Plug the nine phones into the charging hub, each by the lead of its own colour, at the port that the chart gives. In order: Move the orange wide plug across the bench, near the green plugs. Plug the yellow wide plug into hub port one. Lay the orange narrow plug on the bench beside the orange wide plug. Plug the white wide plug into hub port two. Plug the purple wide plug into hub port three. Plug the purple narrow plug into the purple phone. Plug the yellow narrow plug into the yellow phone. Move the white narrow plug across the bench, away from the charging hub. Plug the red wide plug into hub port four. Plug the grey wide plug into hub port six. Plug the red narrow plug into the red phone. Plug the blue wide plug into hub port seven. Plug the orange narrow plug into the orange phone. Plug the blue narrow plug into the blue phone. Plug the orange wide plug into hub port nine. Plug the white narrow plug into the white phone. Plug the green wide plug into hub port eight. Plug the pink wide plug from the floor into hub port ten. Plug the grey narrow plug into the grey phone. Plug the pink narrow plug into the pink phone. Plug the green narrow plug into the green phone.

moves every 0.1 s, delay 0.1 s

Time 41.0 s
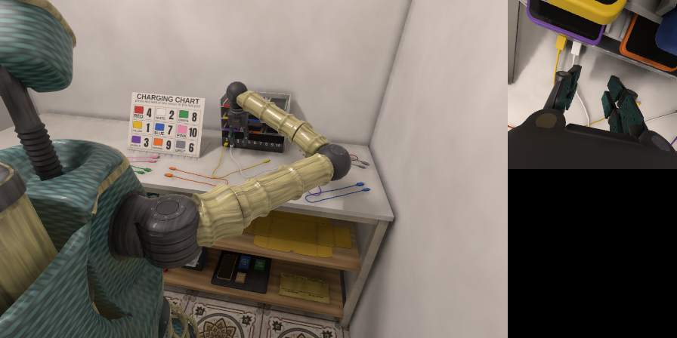C533 R491637526502599516599500486048e566607427

R551495487498501500500e522501466
R551500488498501500500e519501468
R551502488498501500500e519502466
R551503486e517503467
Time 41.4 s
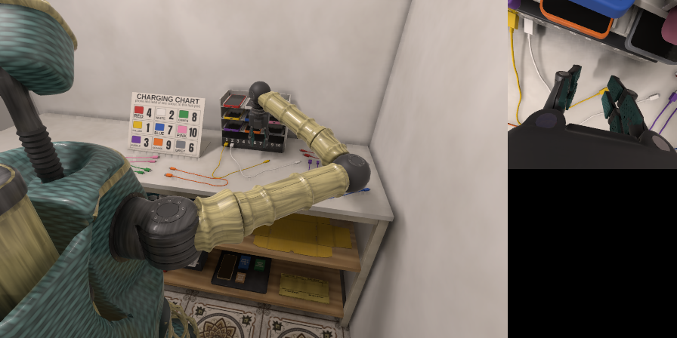C533 R514636519502599514599501484048e575608412

R551502486498501500500e516503467
R551502487
R551502490499501499500
R552501491499501499500
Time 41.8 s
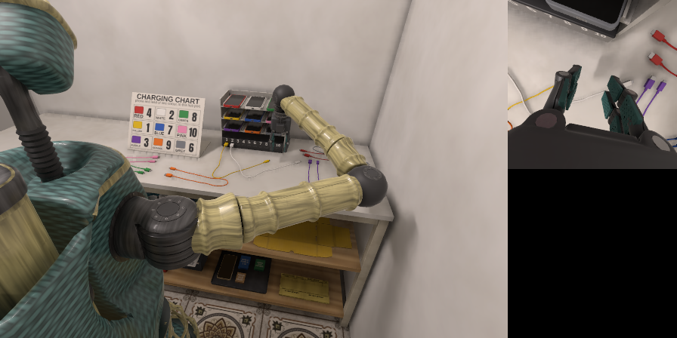C533 R537637513502599512599500483048e580609398

R552503492
R551506493499501500500e507505480
R544510494
R536514495499500499500
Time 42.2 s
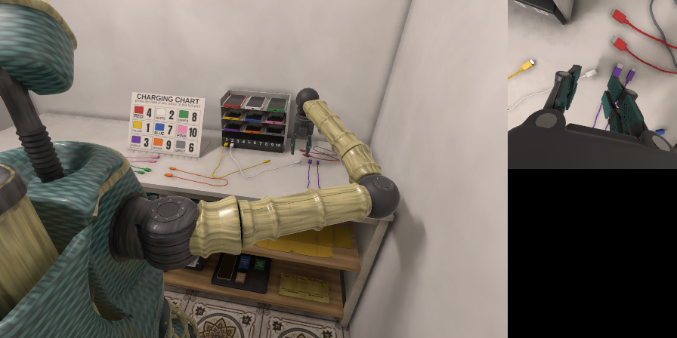C533 R558640509501599511598501482048e583610389

R524514497499500499500
R513514498
R505509499
hold
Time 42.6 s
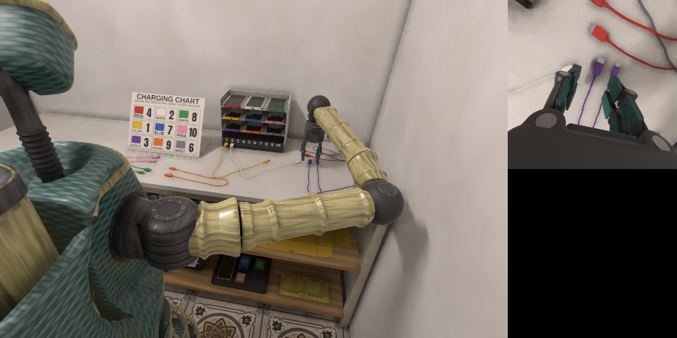C533 R566646508501600509598500482048e584611386

R499499500
hold
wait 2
R499498500
R498498500
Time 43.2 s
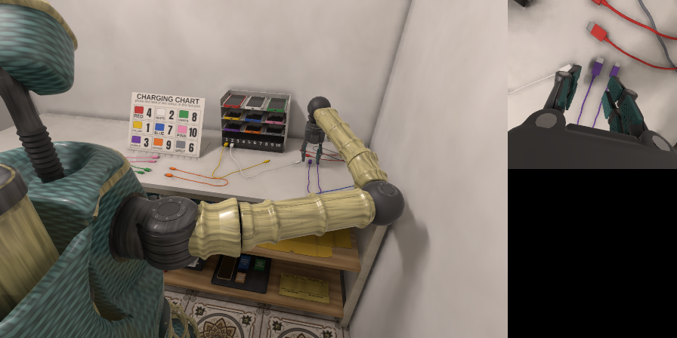C533 R566646508502600510598500482048e584611386

hold
R499499500
hold
hold
R499502500500503500484
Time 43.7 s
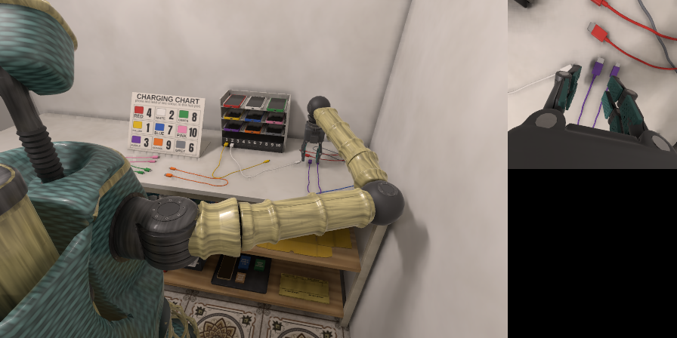C533 R566646508502600510598500482048e584611386

R499506500500505500500
R500510499500505500500
R500512499500503500500
R500511500
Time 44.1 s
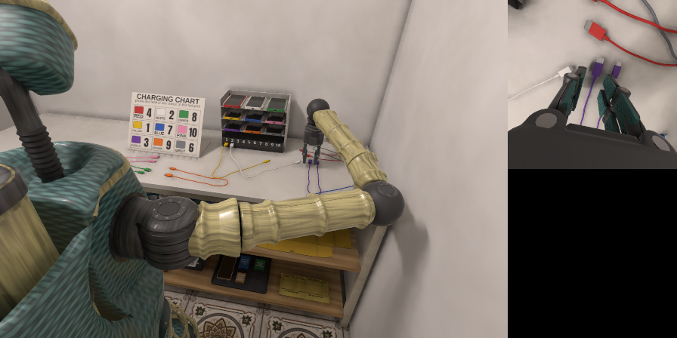C533 R566650508502600510597500476032e584611385

R500509500
R500507500
R500505499500501500488
R501503499
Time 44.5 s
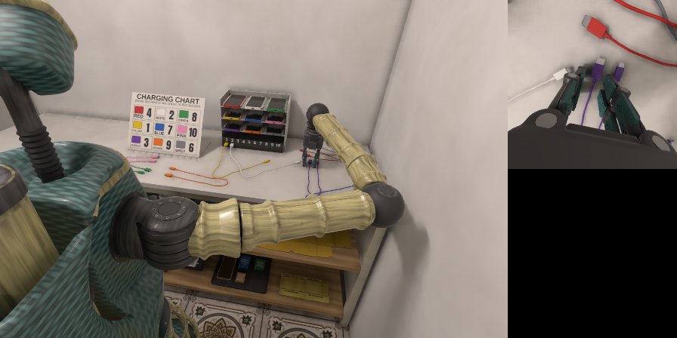C533 R566653508502600510597500475032e584612385

R503502499500500500500
R503502500500500500490
hold
hold
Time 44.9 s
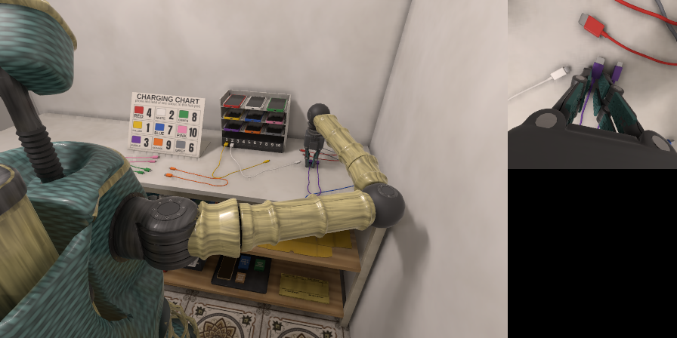C533 R567653508502600509597500475015e584612385

hold
R498497500
R494488501
R484481502501499500492
R470481504501498499500e498498512
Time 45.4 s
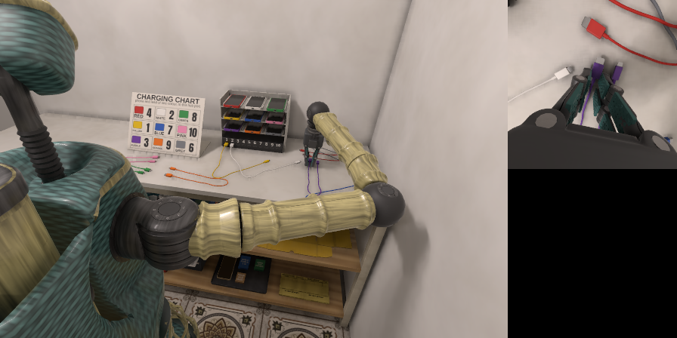C533 R564649508502599510597501476015e584611386

R459487506501498499500e496500517
R453493508500497500500e494500521
R451496509501497500500e494500522
R450497510501497500500e492500523
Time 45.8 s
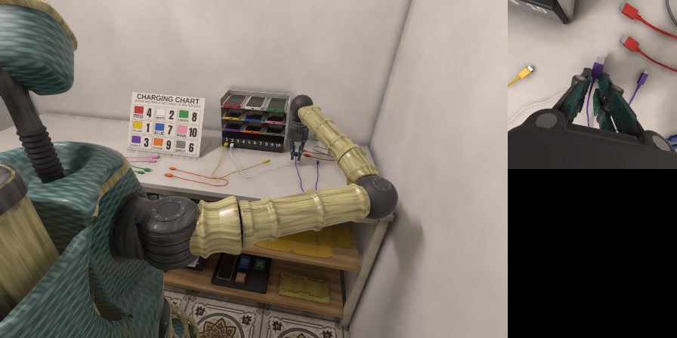C533 R545645512503599511598500479015e582611394

R450497509501496500500e491500524
R450498509501495500500e490500525
R450499509502496501500e489501526
R450499510502496501500e488501527
